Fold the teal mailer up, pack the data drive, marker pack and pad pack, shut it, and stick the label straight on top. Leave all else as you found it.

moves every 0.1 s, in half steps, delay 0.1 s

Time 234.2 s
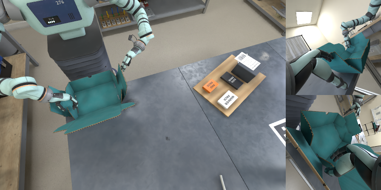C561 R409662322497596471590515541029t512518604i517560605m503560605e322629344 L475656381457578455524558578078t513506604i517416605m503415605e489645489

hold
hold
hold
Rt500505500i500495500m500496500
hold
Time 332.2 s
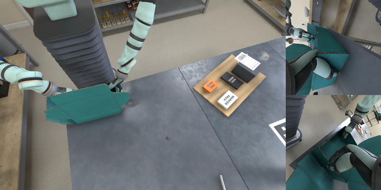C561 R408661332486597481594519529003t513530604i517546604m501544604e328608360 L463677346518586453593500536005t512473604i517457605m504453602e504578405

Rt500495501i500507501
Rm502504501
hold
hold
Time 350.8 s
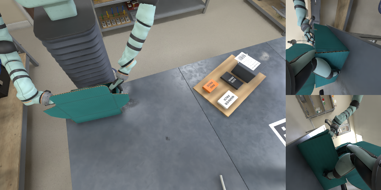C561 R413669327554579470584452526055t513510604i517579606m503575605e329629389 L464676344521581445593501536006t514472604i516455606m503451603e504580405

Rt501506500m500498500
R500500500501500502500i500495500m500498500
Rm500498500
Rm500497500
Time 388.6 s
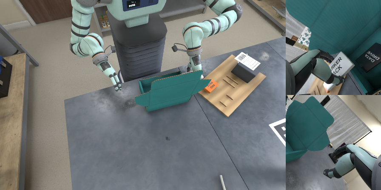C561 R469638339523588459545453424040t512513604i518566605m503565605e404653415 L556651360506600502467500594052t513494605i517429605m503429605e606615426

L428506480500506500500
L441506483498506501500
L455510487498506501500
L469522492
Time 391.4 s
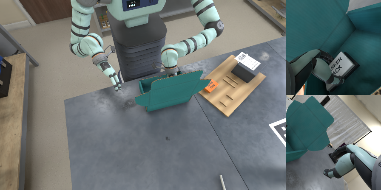C561 R469638339523588459545453424040t512513604i518566605m503565605e404653415 L535674352507600501474501596052t513494605i517429605m503429605e588627417

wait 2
L501494502t502483498i501511499m499507499
L501486502t501493500i500505500m500503500
L501464504t500501500i500499500m500499500
L503442503
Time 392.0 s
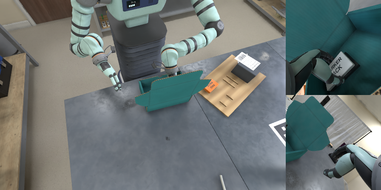C561 R469638339523588459545453424040t512513604i518566605m503565605e404653415 L535673353506600501474501596053t514494604i518429605m503429605e589626417

L502436501t499501500i500498500m500498500
L501438502t499502500i500498500m500498500
L501450502t500504500i500495500m500495500
L505464503502498499500t500507500i500492500m500493500
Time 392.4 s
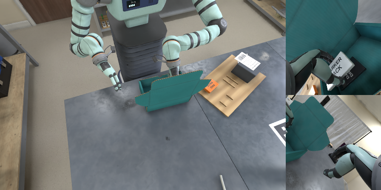C561 R469638339523588459545453424040t512513604i518566605m503565605e404653415 L536661353506600501474501596057t513496604i518427605m503427605e590623415

L514474507500494500500t500505500
L528480513500490500500t500502500e521486507
L549484520500490500500i500499500
L564488524500490500500
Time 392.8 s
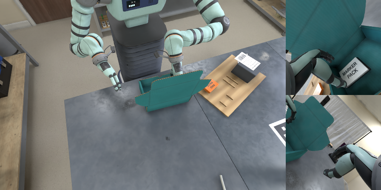C561 R469638339523588459545453424040t512513604i518566605m503565605e404653415 L539654354506600502470500595070t513503605i518419605m503420605e593620415

L576490527502488499500
L582490528502488499500
L581494526500488500500
L578496520500484500500
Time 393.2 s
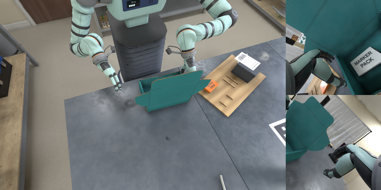C561 R469638339523588459545453424040t512513604i518566605m503565605e404653415 L553652359506600502463500593070t513502605i518419605m503420605e604617424

L577500517501482498500
L574504513501480498500
L571508510500478500500
L566510505500480500500
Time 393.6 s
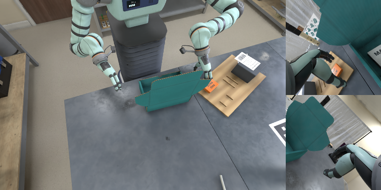C561 R469638339523588459545453424040t512513604i518566605m503565605e404653415 L572653363506600504450500586070t513502605i518419605m503420605e612614434

L559514496499482498500
L551520488499484498500
L541530483500488500500
L535538482500490500500
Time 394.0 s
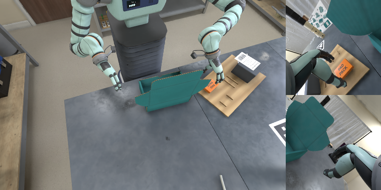C561 R469638339523588459545453424040t512513604i518566605m503565605e404653415 L586657362505600504438500578070t513502605i518419605m503420605e614613439

L520544490
L506546498499498498500
L499546502
L497544503e492516500
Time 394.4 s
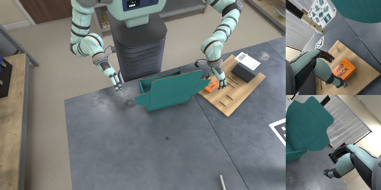C561 R469638339523588459545453424040t512513604i518566605m503565605e404653415 L591667360505600505434499575070t513502605i518419605m503420605e612617439

L499526502
hold
hold
hold
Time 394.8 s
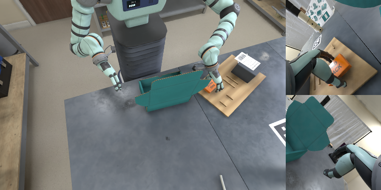C561 R469638339523588459545453424040t512513604i518566605m503565605e404653415 L591673360505600505434500575070t513502605i518419605m503420605e611620439

hold
Lt500497500i500503500m500503500
Lt500495500i500505500m500505500
Lt500495500i500505500
Lt500495500i500505500m500505500
Lt500495500i500505500m500505500
Lt500495500i500505500m500505500
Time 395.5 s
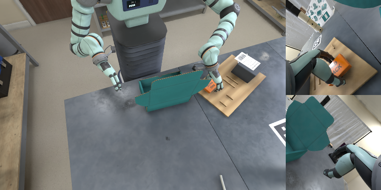C561 R469638339523588459545453424040t512513604i518566605m503565605e404653415 L591673360505600505434500575060t513497605i518425605m503425605e611620440

Lt500496500i500505500m500505500
Lt500496500i500505500m500505500
Lt500496500i500505500m500505500
Lt500501500i500505500m500502500
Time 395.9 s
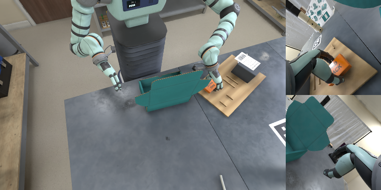C561 R469638339523588459545453424040t512513604i518566605m503565605e404653415 L591673360505600505434500575049t513492605i518431605m503431605e611620440

Lt500497500i500502500
Lt500489499i500505499m500503499
Lt501480498i500509499m500505499
Lt501479497i500511498m500506498
Lt501479497i500513499m500508499
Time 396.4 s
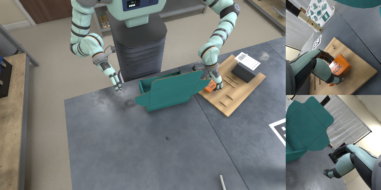C561 R469638339523588459545453424040t512513604i518566605m503565605e404653415 L591673360505600505434500575045t513490605i518433605m503432605e611620440

L498492501i499514498
L498472501
L499452502
L493444504500504500500
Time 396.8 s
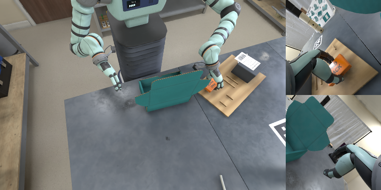C561 R469638339523588459545453424040t512513604i518566605m503565605e404653415 L591669360505600505434500575044t513490605i517433605m503433605e611619439

L485444506500508500500
L470450512500512500500
L458452513500514500500
L451460511500516500500
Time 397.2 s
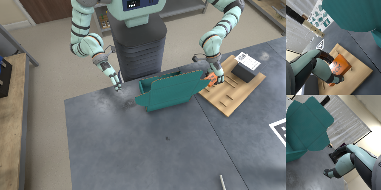C561 R469638339523588459545453424040t512513604i518566605m503565605e404653415 L586658361506600504440500580044t513490605i517434605m503433606e614615439

L448470508501516502500
L441474504501516502500
L432476500500516500500
L426480495500518500500
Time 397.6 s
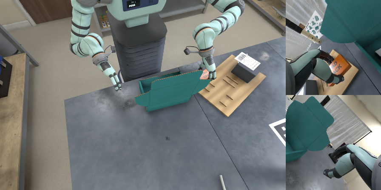C561 R469638339523588459545453424040t512513604i518566605m503565605e404653415 L573652362506600503450500587044t513490605i517434605m503433606e612614436

L423486492500518500500
L422490488500514500500e464504450
L420496486500510500500
L417498485501508502500
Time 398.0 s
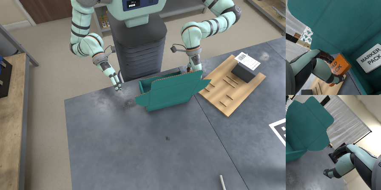C561 R469638339523588459545453424040t512513604i518566605m503565605e404653415 L559650360507600503460500592044t513490605i517434605m503433606e606615426

L414500482501508502500
L416502481500508500500
L416504481500506500500
L418506481498506501500
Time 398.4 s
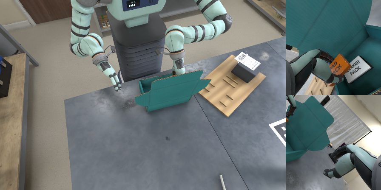C561 R469638339523588459545453424040t512513604i518566605m503565605e404653415 L537651355507600503466499594044t513490605i517434605m503433606e593617414

L424506479498506501500
L433506483499506502500
L442508485499506502500
L453510488498506501500
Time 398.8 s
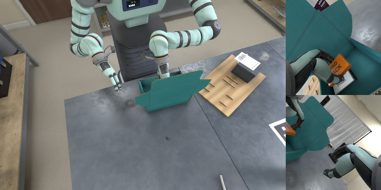C561 R469638339523588459545453424040t512513604i518566605m503565605e404653415 L521653350507600503470500595044t513490605i517434605m503433606e579619406

L462514490498506501500
L469530492
L476546494
L487552497
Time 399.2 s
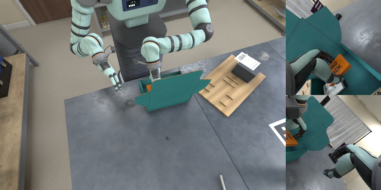C561 R469638339523588459545453424040t512513604i518566605m503565605e404653415 L512659347507600502473500596044t513490605i517434605m503433606e571621403

L494554502e493514506
L501554502
L501548502
L501528502
